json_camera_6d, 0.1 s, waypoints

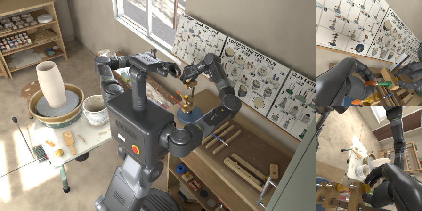R 178 -146 1656, -8 37 93, -98 12 -13, 19, tips 15 30 125, 24 64 125, 6 64 126, -10 40 65, -21 39 58. L 117 -189 1748, 49 79 -37, -86 35 -38, 8, tips 15 -35 125, 24 -57 125, 6 -59 125, -10 -43 56, -22 -42 51. Base. Camera 1315, 0 -74 -67
{"right": {"position": [0.178, -0.146, 1.656], "rotation": [0.159, 0.922, -0.352, -0.984, 0.120, -0.131], "gripper": 0.019, "thumb": [0.015, 0.030, 0.125], "index": [0.024, 0.064, 0.125], "middle": [0.006, 0.064, 0.126], "ring": [-0.010, 0.040, 0.065], "little": [-0.021, 0.039, 0.058]}, "left": {"position": [0.117, -0.189, 1.748], "rotation": [0.177, -0.500, -0.848, -0.856, 0.347, -0.383], "gripper": 0.008, "thumb": [0.015, -0.035, 0.125], "index": [0.024, -0.057, 0.125], "middle": [0.006, -0.059, 0.125], "ring": [-0.010, -0.043, 0.056], "little": [-0.022, -0.042, 0.051]}, "base": [0.000, 0.000, 0.000]}

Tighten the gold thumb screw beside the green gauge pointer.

{"right": {"position": [0.178, -0.146, 1.655], "rotation": [-0.294, 0.900, -0.321, -0.944, -0.220, 0.247], "gripper": 0.004, "thumb": [0.016, 0.040, 0.121], "index": [0.023, 0.058, 0.123], "middle": [0.006, 0.058, 0.123], "ring": [-0.010, 0.040, 0.060], "little": [-0.020, 0.040, 0.055]}, "left": {"position": [0.118, -0.190, 1.747], "rotation": [0.175, -0.495, -0.851, -0.858, 0.348, -0.378], "gripper": 0.000, "thumb": [0.016, -0.045, 0.122], "index": [0.022, -0.055, 0.124], "middle": [0.006, -0.053, 0.123], "ring": [-0.010, -0.043, 0.056], "little": [-0.022, -0.042, 0.051]}, "base": [0.000, 0.000, 0.000]}
